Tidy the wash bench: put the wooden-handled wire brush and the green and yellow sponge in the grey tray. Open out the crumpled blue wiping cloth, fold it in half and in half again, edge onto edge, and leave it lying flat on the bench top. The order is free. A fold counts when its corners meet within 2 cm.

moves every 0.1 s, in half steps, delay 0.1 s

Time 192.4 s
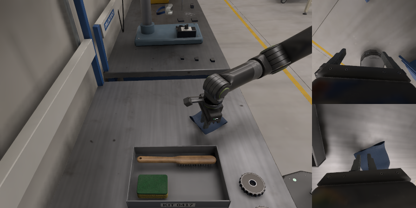C540 R541651394496598518486482597020e606597423 L646649222500600500432500573110e704597268

R498494505495536503500
R498494505495536503500
R499496507495536503500
R500496504495536503500
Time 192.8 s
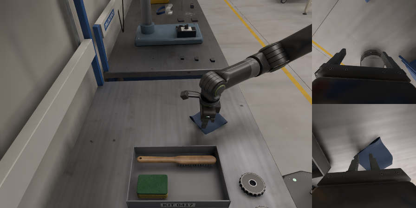C540 R540651395499599515514485598038e605595423 L646649222500600500432500573110e704597268

R499496507496536502500
R498494505495536503500
R498494505495534503500
R501496506495534503500
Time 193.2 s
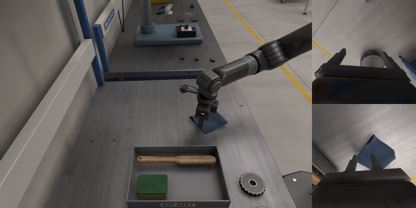C540 R539651397501599511541489591042e604594425 L646649222500600500432500573110e704597268

R501496506495536503500
R499496507495536503500
R499496507495536503500
R500498504494536501500
